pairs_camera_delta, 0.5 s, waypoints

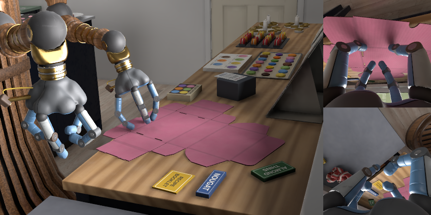R -229 101 1073, 5 94 34, 39 -33 86, 14, tips 0 0 179, 35 0 132, 0 34 132, -34 0 132. L -53 38 1589, 39 92 8, -10 -5 99, 57, tips 0 57 179, 56 4 179, 0 -20 179, -19 0 179. Base. Camera 1411, -5 -94 -34

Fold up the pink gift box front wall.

R: position x=+0 y=+0 z=+0 grip=-1 index index_x=+0 index_y=+0 index_z=+0 middle middle_x=+0 middle_y=+0 middle_z=+0 ring ring_x=+0 ring_y=+0 ring_z=+0 | L: position x=+0 y=+3 z=+1 rotation rx=+0.0 ry=+0.1 rz=-0.1 grip=-1 thumb thumb_x=+0 thumb_y=-2 thumb_z=+0 index index_x=+7 index_y=-7 index_z=+0 middle middle_x=+0 middle_y=+0 middle_z=+0 ring ring_x=+0 ring_y=+0 ring_z=+0 | base forward=+0 left=+0 turn_left=+0.0
